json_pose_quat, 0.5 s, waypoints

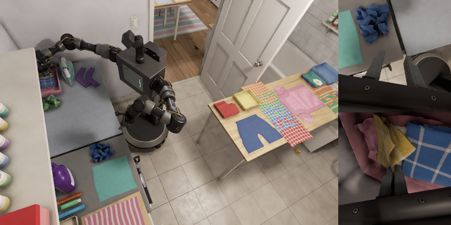R 516 -749 917, 10 -52 -85, 14 85 -51, 3. L 466 219 1071, 35 -35 -87, -80 -59 -9, 38. Base. Camera 836 811 2238, -48 -30 -83, -63 77 9
{"right": {"position": [0.516, -0.749, 0.917], "rotation": [0.066, 0.057, 0.959, -0.269], "gripper": 0.003}, "left": {"position": [0.466, 0.219, 1.071], "rotation": [0.078, 0.857, -0.446, 0.247], "gripper": 0.038}, "base": [0.000, 0.000, 0.000]}

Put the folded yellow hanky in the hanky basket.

{"right": {"position": [0.526, -0.729, 0.904], "rotation": [0.029, 0.019, 0.960, -0.279]}, "left": {"position": [0.467, 0.219, 1.071]}}
